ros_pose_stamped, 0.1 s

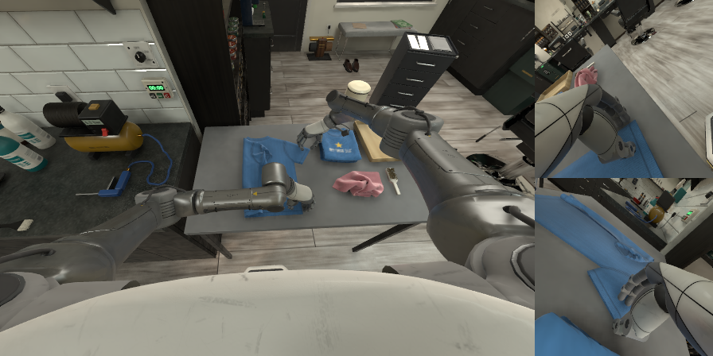R 722 -235 18, 0 7 -100, 0 100 7, 32, tips 15 26 134, 25 75 135, 6 74 135, -11 75 131. L 403 -143 19, 0 3 -100, 1 100 3, 35, tips 14 -25 134, 25 -77 136, 7 -76 136, -11 -77 131. Base. Camera 127 -5 684, 54 -3 -84, -5 -100 0
right_pose: {position: {x: 0.7221, y: -0.2353, z: 0.0183}, orientation: {x: -0.001, y: -0.999, z: -0.036, w: 0.000}}
right_gripper: {position: 0.0322}
right_thumb: {thumb_x: 0.0146, thumb_y: 0.0264, thumb_z: 0.1337}
right_index: {index_x: 0.0247, index_y: 0.0752, index_z: 0.1350}
right_middle: {middle_x: 0.0064, middle_y: 0.0744, middle_z: 0.1350}
right_ring: {ring_x: -0.0112, ring_y: 0.0753, ring_z: 0.1310}
left_pose: {position: {x: 0.4029, y: -0.1434, z: 0.0188}, orientation: {x: 0.004, y: 1.000, z: 0.014, w: 0.001}}
left_gripper: {position: 0.0353}
left_thumb: {thumb_x: 0.0144, thumb_y: -0.0250, thumb_z: 0.1340}
left_index: {index_x: 0.0252, index_y: -0.0766, index_z: 0.1356}
left_middle: {middle_x: 0.0068, middle_y: -0.0764, middle_z: 0.1356}
left_ring: {ring_x: -0.0112, ring_y: -0.0772, ring_z: 0.1312}
base: {forward: 0.0000, left: 0.0000, turn_left: 0.000}

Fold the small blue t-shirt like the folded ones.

right_pose: {position: {x: 0.7213, y: -0.2370, z: 0.0153}, orientation: {x: -0.001, y: -0.999, z: -0.036, w: 0.000}}
right_gripper: {position: 0.0323}
right_thumb: {thumb_x: 0.0143, thumb_y: 0.0263, thumb_z: 0.1337}
right_middle: {middle_x: 0.0064, middle_y: 0.0745, middle_z: 0.1351}
right_ring: {ring_x: -0.0112, ring_y: 0.0759, ring_z: 0.1311}
left_pose: {position: {x: 0.4026, y: -0.1445, z: 0.0153}, orientation: {x: 0.004, y: 1.000, z: 0.014, w: 0.001}}
left_gripper: {position: 0.0354}
left_thumb: {thumb_x: 0.0143, thumb_y: -0.0245, thumb_z: 0.1347}
left_index: {index_x: 0.0257, index_y: -0.0766, index_z: 0.1362}
left_middle: {middle_x: 0.0068, middle_y: -0.0770, middle_z: 0.1356}
left_ring: {ring_x: -0.0112, ring_y: -0.0774, ring_z: 0.1312}
base: {forward: 0.0002, left: 0.0000, turn_left: 0.000}
